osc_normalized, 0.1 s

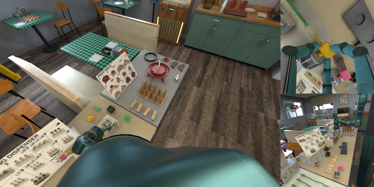R 351 140 151, -1 -1 -100, -88 47 0, 33, tips 0 -28 152, 16 9 149, -25 14 152. Base. Head -25 55. Camera 94 -31 923, 52 -24 -82, -42 -91 0

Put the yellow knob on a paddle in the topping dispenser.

[-0.009, -0.004, 0.000, 0.000, 0.000, 0.000, 0.75, 0.000, 0.000, 0.000, 0.000, 0.000, 0.000, 0.000, 0.000, 0.000, 0.000, 0.000, 0.000, 0.000, 0.000]
